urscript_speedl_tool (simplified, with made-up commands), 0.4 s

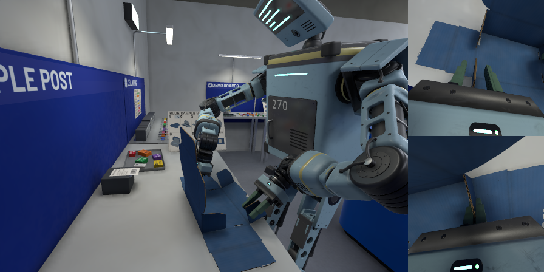R -16 433 788, -19 98 -6, -30 0 95, 2. L 164 399 580, -72 66 -21, -30 -2 95, 40. Base. Camera 460, 1 25 97, 100 -3 0

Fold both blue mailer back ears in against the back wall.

right: speedl(in_tool([0.000, 0.000, 0.001, 0.00, 0.00, 0.00]), a=5)
right: rq_move(254)
left: speedl(in_tool([-0.012, 0.001, 0.004, 0.00, 0.01, 0.00]), a=5)
left: rq_move(254)
set_base([0.000, 0.000, 0.000])
